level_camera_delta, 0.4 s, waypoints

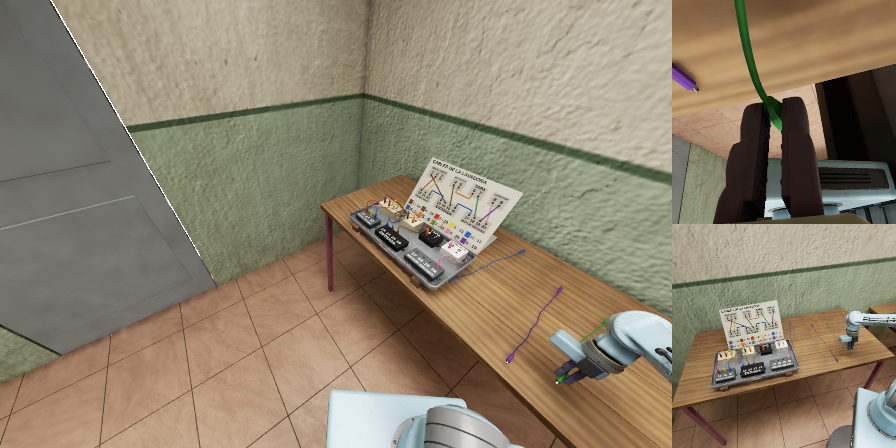R 586 661 183, -27 95 -15, 46 0 -89, 9. Base. Camera 741, 0 65 76, 100 0 0

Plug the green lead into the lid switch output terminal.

R564407533525506450491 B500500500
